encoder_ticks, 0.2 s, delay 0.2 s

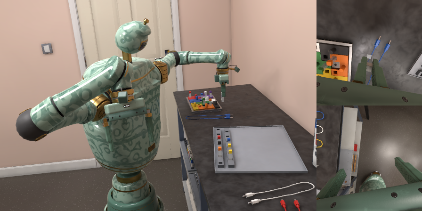R joints 158 83 -116 125 -139 143 -160, 367 -422 300, 23 -19 -95, -62 -78 1, 110. L joints 97 108 -87 108 128 -111 64, 294 572 126, 0 -1 -100, 46 -89 1, 12. Torso joints 307. Base. Camera 887 -1104 702, -49 80 -33, 86 49 -9
3841,2991,732,3465,462,3672,233,110,3148,3272,1056,3278,3499,786,2777,12,307,0,0,2048

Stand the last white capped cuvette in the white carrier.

3837,2992,731,3467,463,3667,237,110,3183,3355,1029,3124,3484,766,2591,0,309,0,0,2048
